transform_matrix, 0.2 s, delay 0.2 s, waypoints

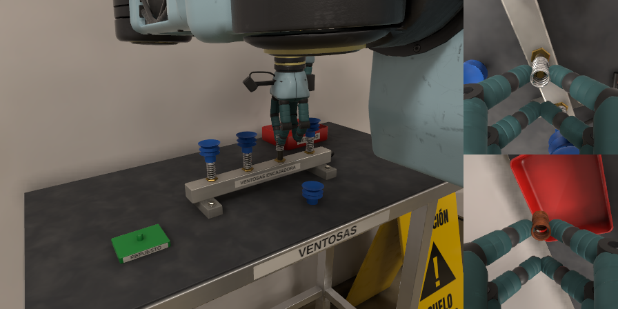R 664 -208 151, 31 1 -95, -90 34 -28, 10, tips 19 -13 130, 19 13 130, -19 6 127, -19 -6 127. L 454 -38 102, 0 1 -100, 94 -34 0, 10, tips 19 13 130, 19 -14 130, -19 -6 128, -19 6 128. Base. Camera -96 381 333, 83 -43 -36, -48 -88 -5
right matrix: -0.320 -0.896 0.307 0.664 -0.940 0.341 0.015 -0.208 -0.118 -0.284 -0.952 0.151; gripper: 0.010; thumb: 0.019 -0.013 0.130; index: 0.019 0.013 0.130; middle: -0.019 0.006 0.127; ring: -0.019 -0.006 0.127
left matrix: 0.341 0.940 0.002 0.454 0.940 -0.341 0.005 -0.038 0.006 0.000 -1.000 0.102; gripper: 0.010; thumb: 0.019 0.013 0.130; index: 0.019 -0.014 0.130; middle: -0.019 -0.006 0.128; ring: -0.019 0.006 0.128
base: 0.000 0.000 0.000

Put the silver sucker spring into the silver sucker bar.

right matrix: -0.318 -0.898 0.305 0.664 -0.941 0.338 0.015 -0.209 -0.117 -0.282 -0.952 0.151; gripper: 0.000; thumb: 0.019 -0.001 0.125; index: 0.019 -0.006 0.122; middle: -0.019 -0.004 0.122; ring: -0.019 0.004 0.122
left matrix: 0.341 0.940 0.003 0.454 0.940 -0.341 0.005 -0.038 0.006 0.001 -1.000 0.082; gripper: 0.000; thumb: 0.019 0.001 0.126; index: 0.019 0.005 0.122; middle: -0.019 0.004 0.123; ring: -0.019 -0.004 0.123
base: 0.000 0.000 0.001
